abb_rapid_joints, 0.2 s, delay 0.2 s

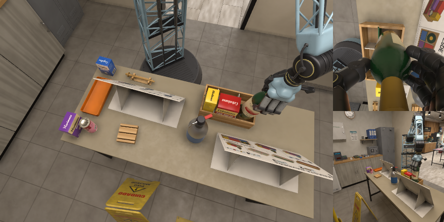R joints -8 55 -7 83 7 48 43, 801 46 271, -11 -2 -99, 72 -69 -7, 71, tips 0 -44 176, 30 39 177, 0 51 178, -30 42 177. Torso joints 735. Camera 937 -462 1003, -36 15 -92, 46 89 -4
MoveAbsJ [-8.3,55.4,-7.1,83.4,7.1,47.9,42.7], vmax, fine, tool0;
g_MoveTo 71.1;
Set_thumb [0.0,-43.7,175.5];
Set_index [30.3,39.3,177.1];
Set_middle [0.0,50.7,178.1];
Set_ring [-30.3,41.8,176.9];
Set_torso [734.8];

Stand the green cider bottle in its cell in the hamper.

MoveAbsJ [-8.6,56.1,-7.2,83.6,7.1,46.0,42.9], vmax, fine, tool0;
g_MoveTo 56.5;
Set_thumb [0.0,-16.8,168.3];
Set_index [30.3,25.2,174.3];
Set_middle [0.0,32.1,176.0];
Set_ring [-30.3,27.7,174.2];
